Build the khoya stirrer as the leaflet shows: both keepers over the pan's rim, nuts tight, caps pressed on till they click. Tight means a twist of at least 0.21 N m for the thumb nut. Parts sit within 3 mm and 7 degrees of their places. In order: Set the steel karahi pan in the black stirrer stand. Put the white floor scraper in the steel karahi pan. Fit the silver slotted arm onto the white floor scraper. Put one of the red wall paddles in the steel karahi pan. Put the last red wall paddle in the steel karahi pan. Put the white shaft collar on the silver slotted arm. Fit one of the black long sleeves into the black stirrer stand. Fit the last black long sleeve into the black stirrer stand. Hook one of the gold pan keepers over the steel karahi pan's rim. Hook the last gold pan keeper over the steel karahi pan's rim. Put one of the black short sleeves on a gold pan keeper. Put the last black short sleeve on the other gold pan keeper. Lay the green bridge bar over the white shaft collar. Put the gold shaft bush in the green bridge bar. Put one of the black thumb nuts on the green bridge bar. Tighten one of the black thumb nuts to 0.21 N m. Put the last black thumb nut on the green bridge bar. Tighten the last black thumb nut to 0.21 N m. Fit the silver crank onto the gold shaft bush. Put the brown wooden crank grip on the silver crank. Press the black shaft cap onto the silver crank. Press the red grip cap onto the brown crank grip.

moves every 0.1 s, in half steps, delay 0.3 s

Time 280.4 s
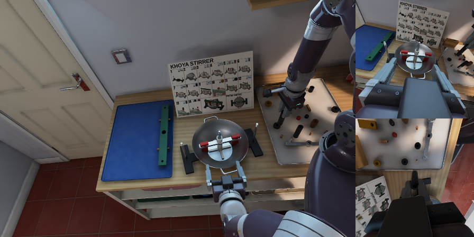C553 R578688381500600500519500402021e582562367 L510680326495540591600500505094e531592256

R478478505
R462464513
R442452518
R428454514499500502500
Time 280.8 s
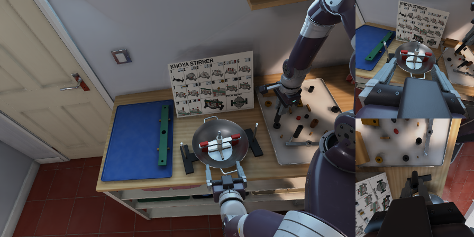C553 R574684383500600501519501402021e579560364 L510680326495540591600500505094e531592256

R421464509
R416476502
R413486497
R411492493
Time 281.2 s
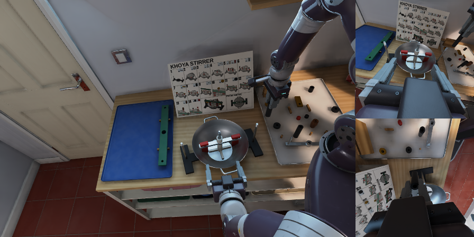C553 R563676386500600501519501402021e574555358 L510680326495540591600500506094e531592256

R409494489
R409494486
R409494486
R409496486
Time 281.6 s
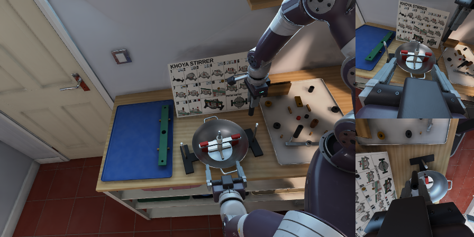C553 R545673386500600500519500402021e565556355 L510680326495540591600500506094e531592256

R408498488
R406498489
R408498488
R410496487
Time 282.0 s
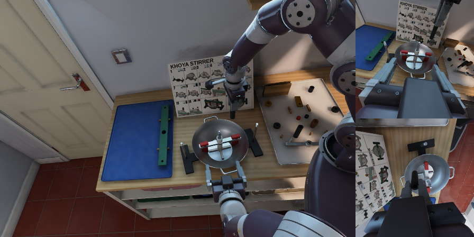C553 R525672384500600500519500402021e555559353 L510680326495540591600500506094e532592256

R414496485
R427496480
R438498471
R449500464
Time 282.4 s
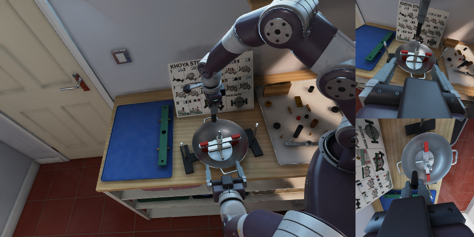C553 R505671382500600500519500402021e545565351 L510680326495540591600500506094e532592256

R457500461
R458500459
R456500459
R456500459
